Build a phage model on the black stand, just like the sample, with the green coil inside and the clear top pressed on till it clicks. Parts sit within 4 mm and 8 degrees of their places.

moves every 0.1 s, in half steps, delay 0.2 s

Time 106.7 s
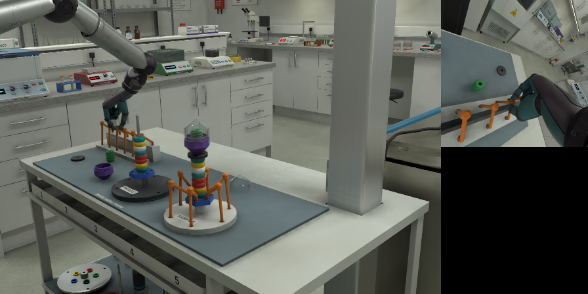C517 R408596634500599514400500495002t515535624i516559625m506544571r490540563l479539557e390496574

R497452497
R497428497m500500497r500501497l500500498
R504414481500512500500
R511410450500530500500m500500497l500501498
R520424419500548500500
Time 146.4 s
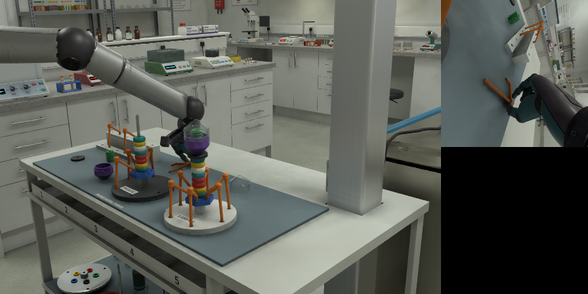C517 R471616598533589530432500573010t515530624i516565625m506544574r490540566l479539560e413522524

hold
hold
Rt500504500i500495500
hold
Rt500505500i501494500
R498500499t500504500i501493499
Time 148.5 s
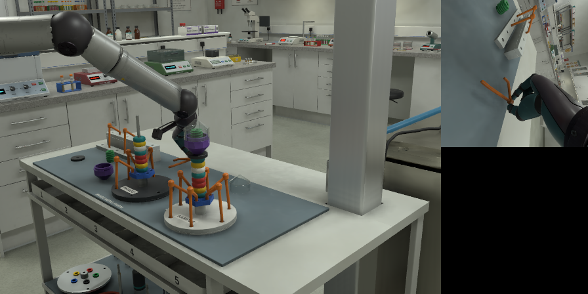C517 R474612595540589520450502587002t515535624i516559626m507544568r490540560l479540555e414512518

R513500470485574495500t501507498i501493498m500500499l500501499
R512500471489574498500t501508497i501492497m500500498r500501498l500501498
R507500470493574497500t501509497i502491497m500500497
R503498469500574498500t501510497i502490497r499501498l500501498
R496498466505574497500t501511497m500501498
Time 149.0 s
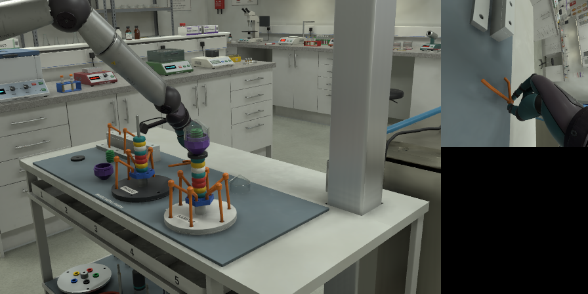C517 R478612588544589490498512599001t515535624i516558625m507544566r490542559l479541553e412499525

R492498465509574496500i501489497r500501498
R487500462513574493500i501489496e483478543
R481500463512572491500t501509497i501490496e486484536
R477502462512572489500t501510497i502489496
R473504465508568490500i502491497
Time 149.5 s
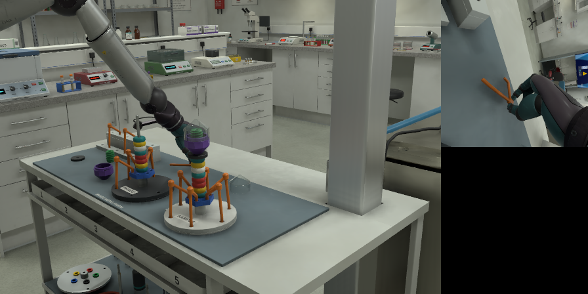C517 R478612581536589472547508588001t515535624i516558626m507545563r490543556l478542551e408491538

R474506469504562493500i502490497
R478510476501548496500
R484516485500530498500i501489496
R490516494
Rt501507498i501493498
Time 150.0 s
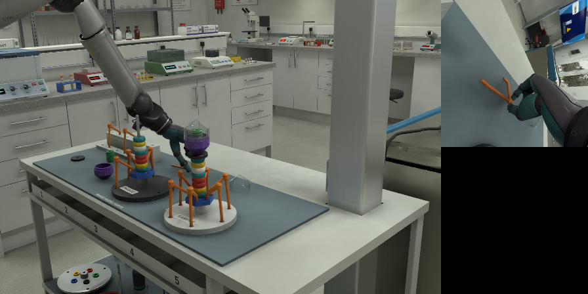C517 R473613574526589464581500559001t515535624i516558626m507545563r490543556l478542551e405489545

R498506499t501504499i501496499m500500501r500500501l500499501
Rm500499502r500499502
Rr500499502l501499502
Rm500499502r500499502
Rt500504499i500497499
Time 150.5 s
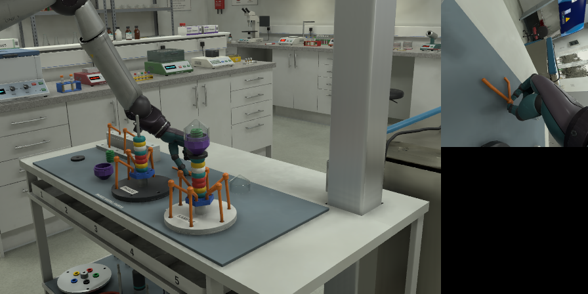C517 R472616573524589462584500554002t516535624i516558626m507545564r490543557l478541552e405491547

Rt500501500i500499500m500501500r500500499l500500499
Rt500499500i500501500m500501499l499500499
Rt500497500i500503500
Rt500495500i499505500
Rt500491500i499510500m500500502r500499503l501500502
Rt499494500i499508500m500499506r500497503
Rr500499506l501499505
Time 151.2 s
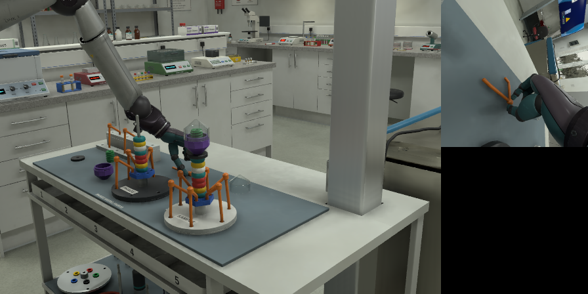C517 R472616573524589462584500554007t516531624i516561626m507545565r490542557l478541552e405491547

Ri500501500m499501504
Rm499500502r500501503l500499504
R498496500m500500502r500500502
R498482499m500500502r500500502
R498466499502500501500m500500502
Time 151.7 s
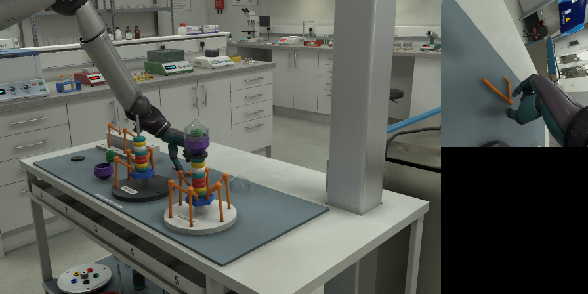C517 R472616573524589462584500554017t515525624i515569626m506544571r490540564l479540558e405491547

R499454496516500508500
R500452492531500519500
R504462489548500530500
R505474485556498538500
R507484486563498543500
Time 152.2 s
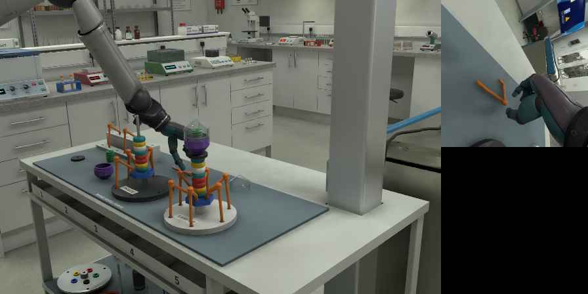C517 R472610574521592468584500554016t515525624i515569626m506544574r490540566l478539559e405486543

R507488486566498544500
R507492486568498544500
R507494486568498544500e518554410
R507496488568498544500
R506502490565498542500
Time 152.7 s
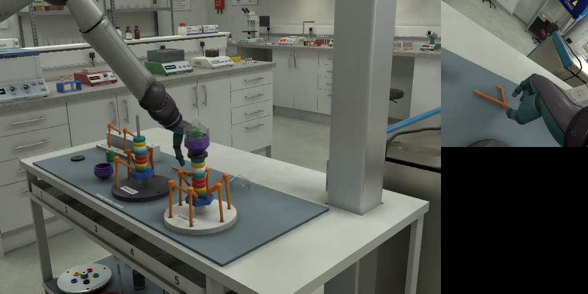C517 R472607573494600507584501555016t515525624i515569626m506544574r490540566l478539559e409487520

R504518491556498536500
R503532493541498527500
R499530496526498516500
hold
hold
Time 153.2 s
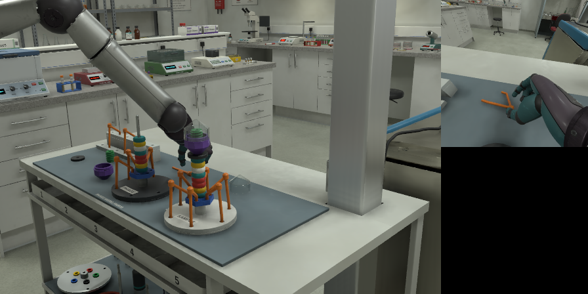C517 R473609573469584545583500556016t515525624i515569626m506544574r490540566l478539559e412502509

hold
hold
R498512499502502500500t500501500i500497499
R498524499t501506499i501493498m500500499r500500499
R495532497504502501500t500501500i500498500m500500501r499500500
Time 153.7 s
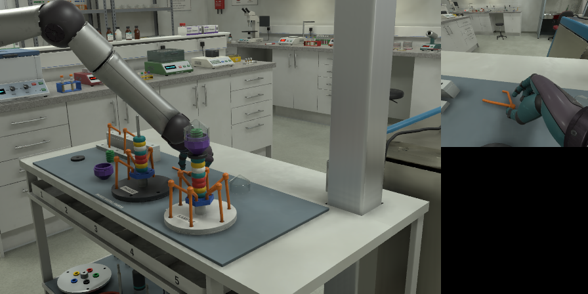C517 R473611572466580550582500557016t515525624i515569626m506544574r490540566l478539559e413507508

R498530499t500503499i500497499m500499500
R498520499t500498500i499502500m500500501r500500501
Ri499501500
hold
hold
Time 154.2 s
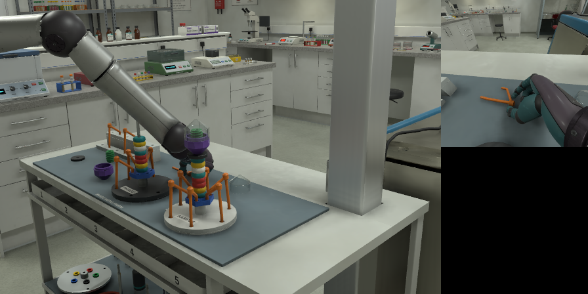C517 R473616572466579551583499556010t515529624i516565625m506543574r490540566l478539559e413513507

Rt499503500i500496500
hold
Rt500504500i501496500
Rt500504500i501496500
Ri500496500
Rt499504500i500496500
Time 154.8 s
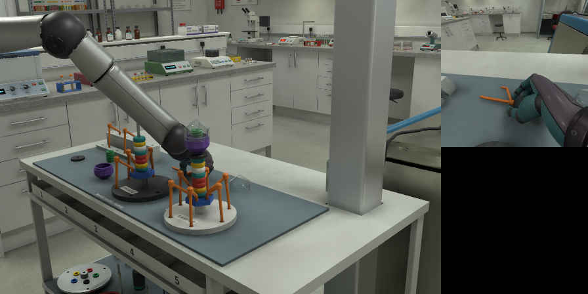C517 R473617572466579551583499556009t515529624i515563625m506544574r490540566l478539559e413513507

Rt499504500i500496500
Rt499505500
Rt499503499
R496500501t500507498i501494498m500500498r500500498l501500499
Rm500500497r500500497l501500497
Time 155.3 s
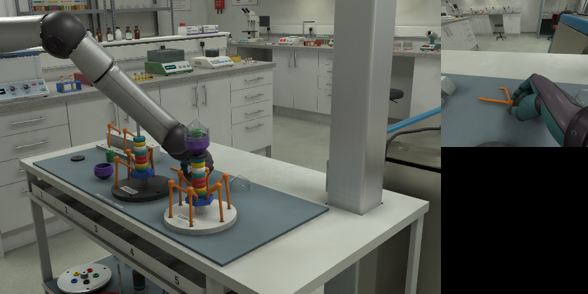C517 R473616572466579551583499556004t516532625i516558626m506544574r490540566l478539559e413513507

Rt500509497i501492497m500500497r500500497
Rt500510497i501491497m500500497r500500497l500500498
Rt501511497i502490497m500500497r500500497l500500498
Rt500508498i501492498m500500497r500500497l500501498
Rt500509497i501491497m500500497r500500497l501501498
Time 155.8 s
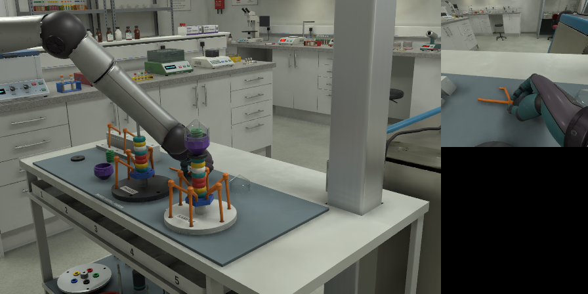C517 R473617572466579551583499556002t516534624i516557625m506544571r490540563l479539556e413513507

Rt501510497i502490496m500500497r500500497l501501498
Rt501511497i502489496m500500497r500501497l500501498
R498496499t501510497i502491497m500500497l500500498
R496484501t501509498i501492498m500500497l500501498
R496464501t501507498i501493498m500501498r499501499l500501499
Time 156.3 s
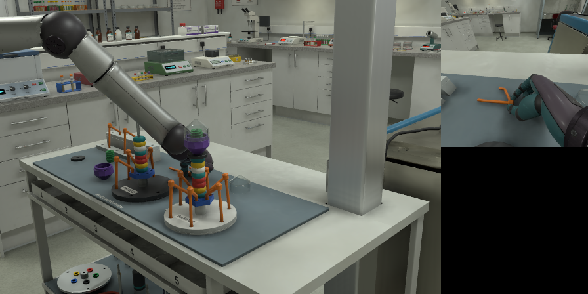C517 R473617572466579552583499556001t516534624i516557625m507544566r490540558l479541553e413513507

R495434497497498497500t500505499i500495498m500501500r499502500
R495410487493496496500m500500502r500501501l500499502
R495394468481494488500t501506498r500500502
R494392448466490479500t501507498i501493498r500500501
R493404434452488472500t501508498i501492498
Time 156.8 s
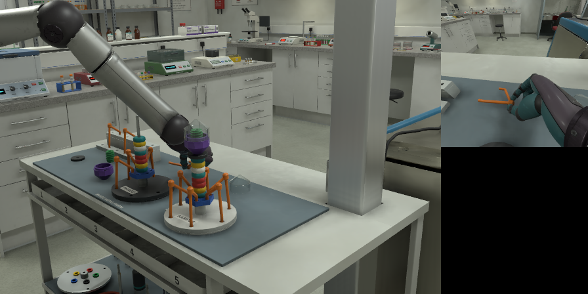C517 R473609572467580550582499557002t515534625i516557625m507545564r490542557l478542552e413505506

R491422426445488466500t501509498i501490497m500500499r500501498l500501499
R487438427438490463500t502510497i502490496m500500498
R485446429435492462500t502511496i502489496l500501498
R480450433435492460500t502512496
R475452438437492459500
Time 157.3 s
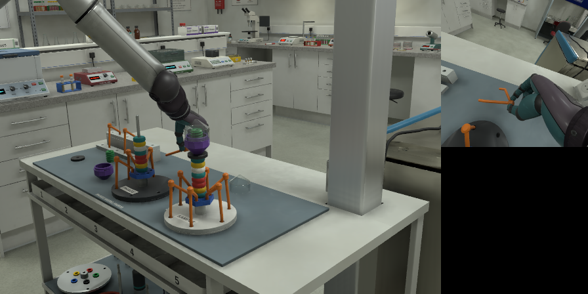C517 R472592559480595522579502562001t516534625i516556625m507545564r490543557l478542552e406478508

R469454439437488457500t501511497
R463454439438484457500
R452452435442474456500
R439450434450466454500
R421444434461454456500e446456383
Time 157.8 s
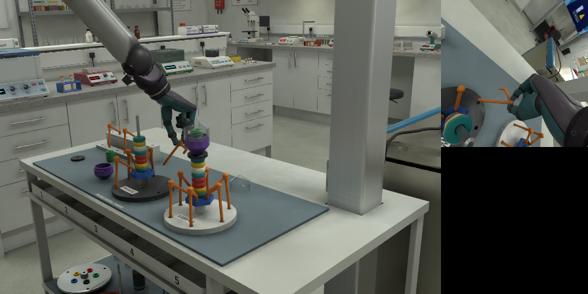C517 R469583544508598479576507565001t516534624i516557625m507545563r490543556l478542551e395460517

R406440440473446457500
R393438447485438461500
R383448458491436461500
R381486475493438461500
R388530494495446460500e486576355
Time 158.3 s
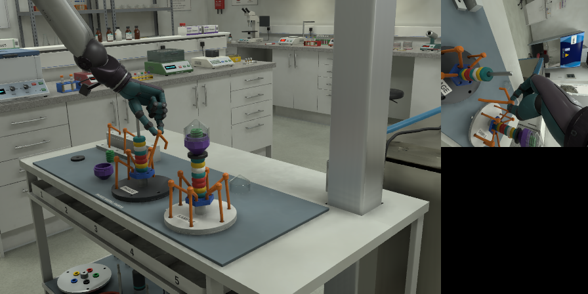C517 R455572531544582464556506583001t516535624i516556625m507545563r490543556l478542551e383451496

R414580512497460468500e541618394
R446610523499476478500e576644431
R475614524499488488500
R489600523t501507498i501493498
R495566514t501504499i500496499l501500501
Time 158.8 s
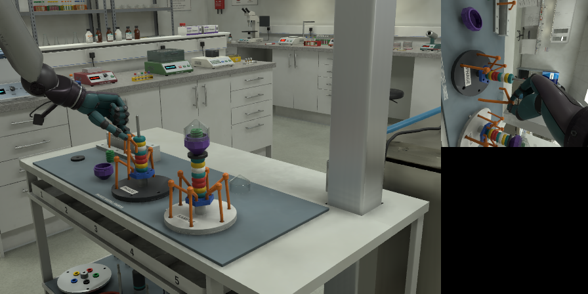C517 R437577530572566480526501597001t516535624i516556625m507545563r490543556l478542551e382464470

Rm500500502r500500501l501499502
R497512503r500499502
Rm500500502l500499502
hold
hold
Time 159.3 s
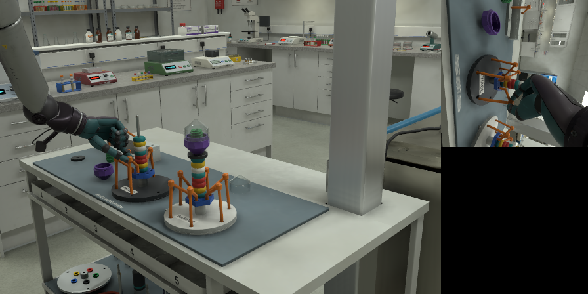C517 R436590533574565482524500597001t516534624i516557626m507544565r490542558l479541552e391479469

R498498499504500499500
R497498497506500499500
R497500495508500498500
R497504495508500500500
R495510495
R495514497
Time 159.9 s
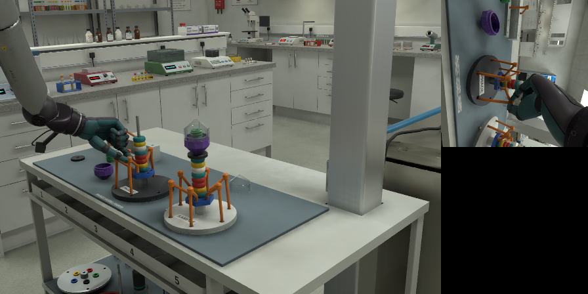C517 R436591532574565483524498597002t516534624i516557626m507545566r490542558l478541554e390480468

R496516499
R498516499
R498512500
hold
hold
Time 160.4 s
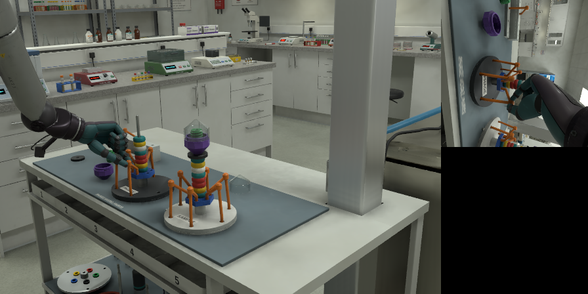C517 R435593532574565485524495597002t516534624i516557626m507545566r490542558l478541554e390484465

Rt500505499i501493498m500500501r500500501
Rt500506498i501492497m499500500r499500500
Rr500500499l501500499
Rt501503499i501496499m500500499r500500499
Rt501500500i500501500m501500500r501500500l500500501
Rt500498500i499503500r500500501l499500501
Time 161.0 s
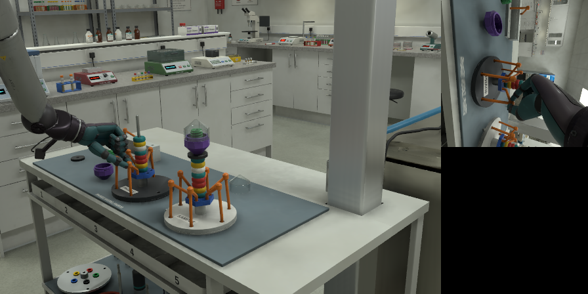C517 R435594532574565485524495597001t516534624i516556625m506545566r490542558l478541553e391485465

Rt500496500i499505500
Rt500490500i499511500m500500502r500500502l500500501
Rt499493500m499501503r500499504l501500502
Rm499501504r500499505
Rm500500502r500499504l500500502
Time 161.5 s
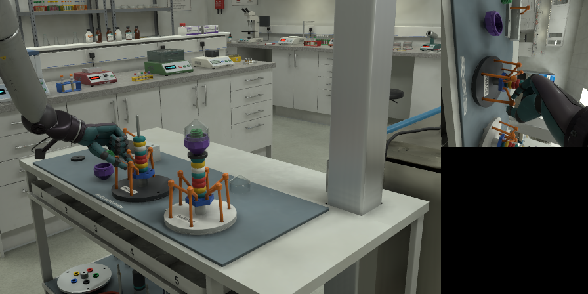C517 R435594532574565485524495597012t516528624i515565625m507545567r490541560l478540554e391485465

Rm500500502
Rm500500502r500500502l500500502
R498490499
R498476499m500500502l501499503e486480493
R491452506500502502500
R480430521501508506500m500499501l500499501
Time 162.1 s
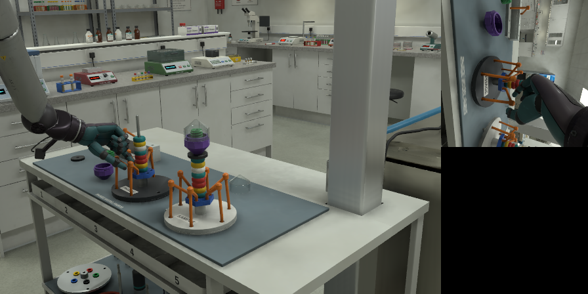C517 R435594532574565485524495597017t515525624i515569625m506545572r490540566l478540558e391484465

R464430548499520515500m500499501
R447450578496532526500
R433474600490542535500m500499501l501500500e546424670
R429492607485546541500e542434687
R431498607481548543500e524442690
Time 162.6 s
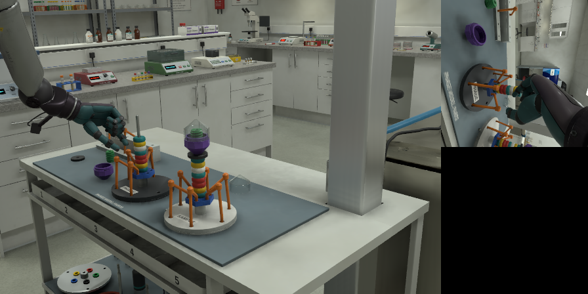C517 R430583539566572477535498594016t515525624i515569625m507544573r490540566l478539560e390471474

R437498609484550547500e507450679
R445498616487552548500e499464661
R452498626497558548500e503488633
R455500638507562548500e513514608
R462500643519566539500e520532584
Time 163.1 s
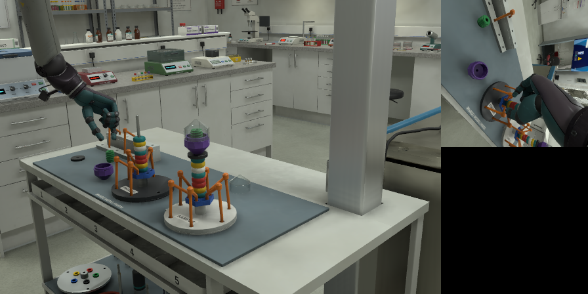C517 R418583559531583453561522577016t515525624i515569625m507543574r490540566l479539560e395461509

R468500643531568528500e524542568
R479502638542568513500
R490502634549566499500
R502504629550564486500
R511504627551560480500
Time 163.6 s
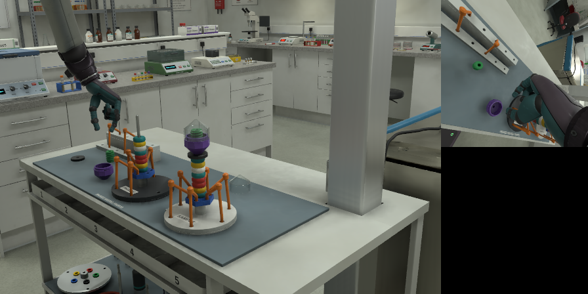C517 R410584588492593463584526548016t515525624i515569625m507543574r490540566l479539560e398465527

R520506629548558478500
R529508631544554479500e504558585
R527520613536546485500e506566579
R522534585526534490500
R513534548
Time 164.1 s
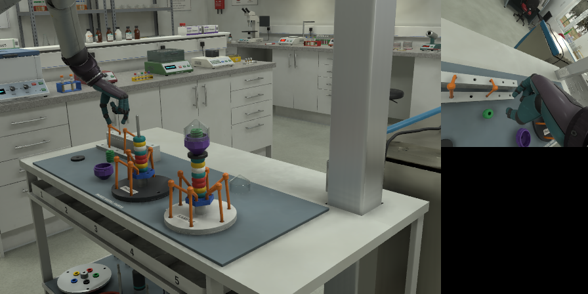C517 R414586615496600498599504516016t515525624i515569625m507543574r490540566l479539560e400474542

R507524521508510498500
hold
hold
hold
hold
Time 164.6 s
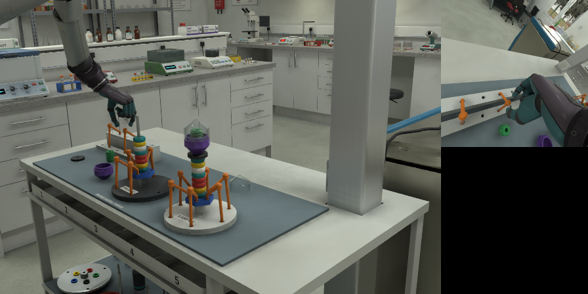C517 R416591624499600507600500504016t515525624i515569625m507543574r490540566l479539560e401482550

hold
hold
hold
R501498496
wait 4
R499510502t500502500i500498500
R499520504t501506499i501493499m500500499r500500498l500500499
R499528504t500502500i500497500m499500500r499500500l500500499
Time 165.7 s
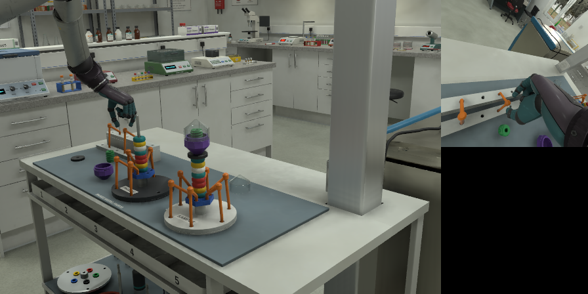C517 R416591624499600507600500504016t515525624i515569625m507543574r490540566l479539560e401482550

R499526504t500506499i501494499m500500499r500500499l500500499
R500518500t499498500i499502500m500500501r500500501l500500501
hold
R500502498
hold
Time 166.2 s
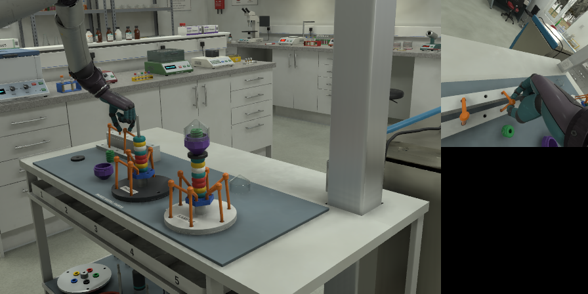C517 R416595625499600507600500504009t515530624i515564625m506543574r490540566l479539559e401486552

hold
Rt500504500i500496500
hold
Ri500496500
Rt500503500i500496500
Ri500496500
Rt500503500i500496500
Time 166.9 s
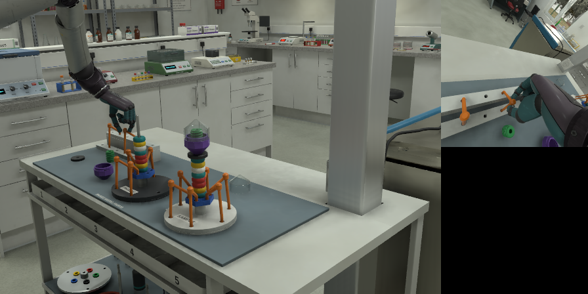C517 R416596625499600507600500504007t515531624i515562625m506543574r490540566l479539560e401486552

Rt500503500i501495500
Rt500501500i500498499
Rt501506498i501494497m500500498r500500498l500500498
Rt501510497i501490496m500500497r500500497l501500497
Rt501510497m500500497r500500497
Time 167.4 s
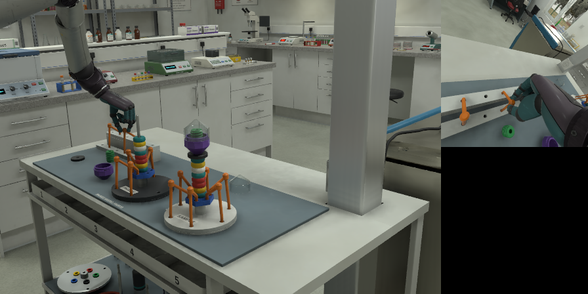C517 R416596625499600507600500504004t515532624i516559625m506543574r490540566l479539560e401486552

Rt501510497m500500497r500500497l501501497
R499490496i502491497m500500497r500500497
R497472497m500500497r500500497l500500498
R499446496m500500497r500500497l500500498
R503418495500498500500
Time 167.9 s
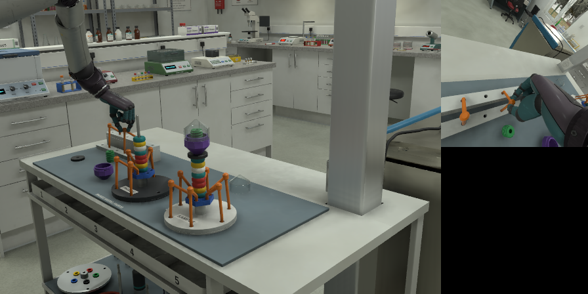C517 R416595625499600507600500504002t515534624i516558625m507544569r490540561l479540555e401486552

R520406481500488498500m500500497r500501497l500501498e493438446
R547408456501474498500e500434412
R576430429501460496500m500500497l500501498e507442383
R598460409502448491500m500501498r499501499e512456368
R605484397505442488500e513474363
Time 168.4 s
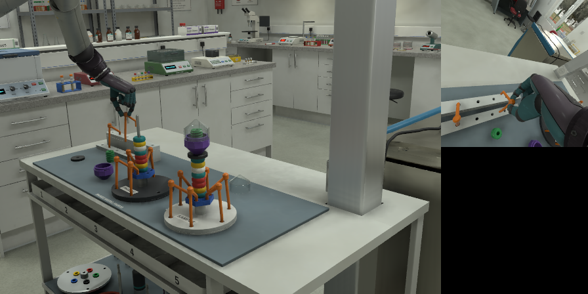C517 R420580622500600507599499511002t515534624i517558625m507544565r490541557l479541552e400476545

R604496391507438486500e510486360
R598500382509436486500m500501499r500502499e505496355
R592502376509434488500e500506354
R584504367508434490500
R576506361506432492500
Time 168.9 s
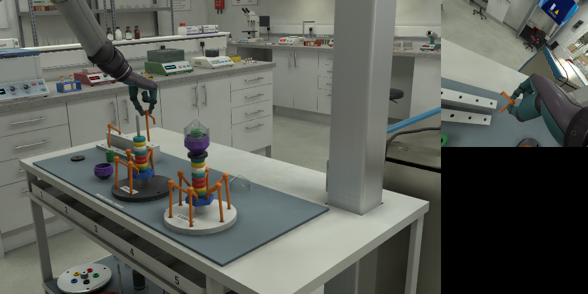C517 R441577602505599511587491549003t515534624i517558625m507545563r490543556l478541551e402470518

R565508357503432497500
R556506355499432502500
R543504352493432506500
R532500349489432507500
R517498346487434507500
